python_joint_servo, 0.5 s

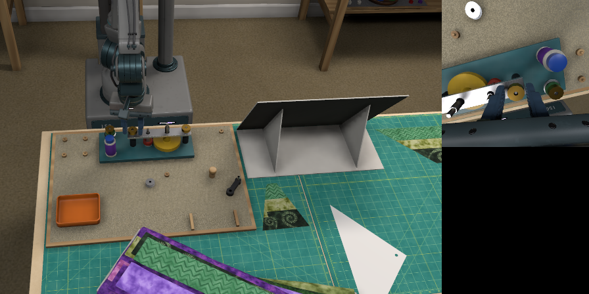R joints 34 -6 35 131 4 54 8, 371 13 92, 0 0 -100, -19 -98 0, 32. Torso joints 459. Base. Camera 1443 -17 1223, -65 18 -74, 16 98 9
arm.servo_j([0.600, -0.101, 0.605, 2.284, 0.070, 0.941, 0.148])
arm.gripper.move(0.032)
torso.move(0.459)
base.move(0.000, 0.000, 0.000)

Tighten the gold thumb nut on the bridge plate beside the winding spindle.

arm.servo_j([0.477, -0.095, 0.488, 2.283, 0.058, 0.943, -0.983])
